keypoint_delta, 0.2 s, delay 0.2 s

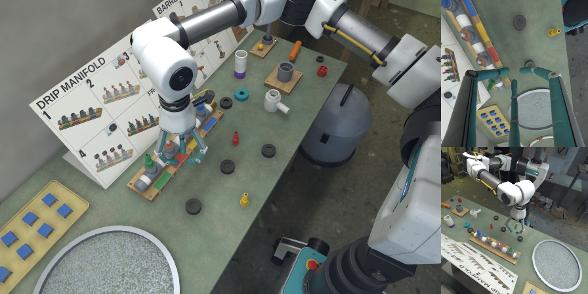R -89 671 435, -1 100 0, 10 0 -99, 27, tips 0 -19 199, 17 10 199, -17 10 200. Base. Camera 827, 1 82 57, 100 -1 0

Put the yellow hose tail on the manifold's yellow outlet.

R604530468496500504508500497t500500500i500500500m500500500 B500500500
